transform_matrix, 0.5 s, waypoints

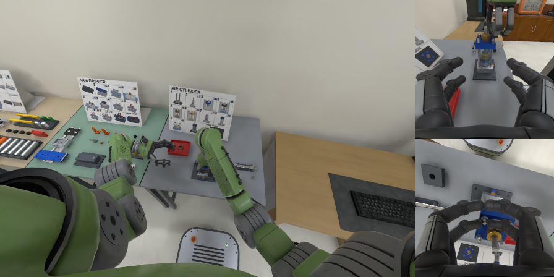R 418 54 149, 0 0 -100, -25 97 0, 0, tips 18 -8 129, 18 6 129, -18 11 130, -18 -13 130. L 461 258 160, 0 -97 -26, -100 0 0, 72, tips 18 44 147, 18 -44 147, -18 -43 147, -18 44 146. Base. Camera 106 12 839, 58 8 -81, 14 -99 0
right matrix: -0.968 -0.252 0.001 0.418 -0.252 0.968 -0.002 0.054 -0.001 -0.002 -1.000 0.149; gripper: 0.000; thumb: 0.018 -0.008 0.129; index: 0.018 0.006 0.129; middle: -0.018 0.011 0.130; ring: -0.018 -0.013 0.130
left matrix: 0.000 -1.000 0.000 0.461 -0.256 0.000 -0.967 0.258 0.967 0.000 -0.256 0.160; gripper: 0.072; thumb: 0.018 0.044 0.147; index: 0.018 -0.044 0.147; middle: -0.018 -0.043 0.147; ring: -0.018 0.044 0.146
base: 0.000 0.000 0.000

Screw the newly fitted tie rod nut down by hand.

right matrix: -0.966 -0.260 -0.001 0.417 -0.260 0.966 -0.002 0.055 0.002 -0.001 -1.000 0.148; gripper: 0.015; thumb: 0.018 -0.016 0.130; index: 0.018 0.015 0.130; middle: -0.018 0.016 0.131; ring: -0.018 -0.017 0.130
left matrix: 0.000 -1.000 0.000 0.461 -0.256 0.000 -0.967 0.259 0.967 0.000 -0.256 0.160; middle: -0.018 -0.044 0.147; ring: -0.018 0.044 0.147
